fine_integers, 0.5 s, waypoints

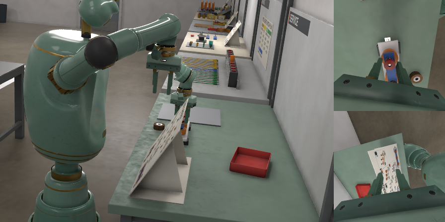R 384 -238 378, 0 0 -100, -100 4 0, 36. L 449 294 109, 0 0 -100, -93 37 0, 39. Base. Camera 490 -1731 769, -5 95 -30, 99 8 9
38390,-23757,37837,-21796,22613,-21,3568,44937,29372,10859,-17608,26007,17,3869,0,0,0

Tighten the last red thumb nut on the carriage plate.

38368,-23735,37834,-21795,22614,-21,3568,44937,29323,10810,-9940,29801,48,1869,-1,-2,-1
